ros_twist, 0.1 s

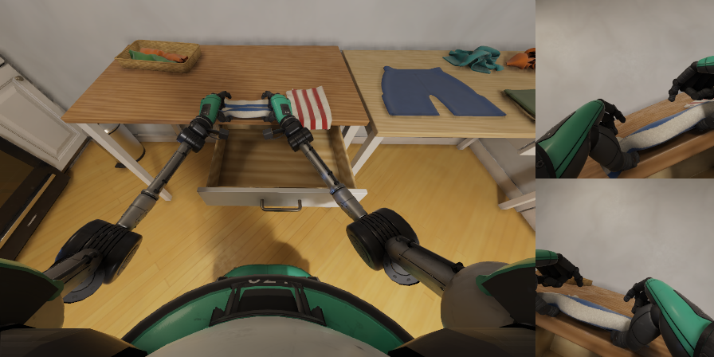R 699 13 866, 65 52 -56, 65 0 76, 36, tips 15 12 124, 15 82 125, 6 43 74, -10 40 66, -22 40 59. L 701 143 863, 71 -37 -60, -65 0 -76, 38, tips 15 -10 125, 15 -84 126, 6 -44 74, -10 -40 66, -21 -39 59. Base. Head 0 52. Camera 121 0 1294, 53 0 -85, 0 -100 0

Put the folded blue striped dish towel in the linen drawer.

right_twist: {linear: {x: -0.027, y: 0.003, z: -0.031}, angular: {x: 0.00, y: 0.14, z: 0.00}}
right_gripper: {position: 0.031}
right_thumb: {thumb_x: 0.000, thumb_y: 0.000, thumb_z: 0.000}
right_index: {index_x: 0.000, index_y: -0.012, index_z: 0.000}
right_middle: {middle_x: 0.000, middle_y: 0.000, middle_z: 0.000}
right_ring: {ring_x: 0.000, ring_y: 0.000, ring_z: 0.000}
right_little: {little_x: 0.000, little_y: 0.000, little_z: 0.000}
left_twist: {linear: {x: -0.030, y: 0.004, z: -0.025}, angular: {x: 0.00, y: 0.14, z: 0.00}}
left_gripper: {position: 0.034}
left_thumb: {thumb_x: 0.000, thumb_y: 0.000, thumb_z: 0.000}
left_index: {index_x: 0.000, index_y: 0.009, index_z: 0.000}
left_middle: {middle_x: 0.000, middle_y: 0.000, middle_z: 0.000}
left_ring: {ring_x: 0.000, ring_y: 0.000, ring_z: 0.000}
left_little: {little_x: 0.000, little_y: 0.000, little_z: 0.000}
cmd_vel: {linear: {x: 0.000, y: 0.000}, angular: {z: 0.00}}
head: {pan: 0.00, tilt: 0.00}
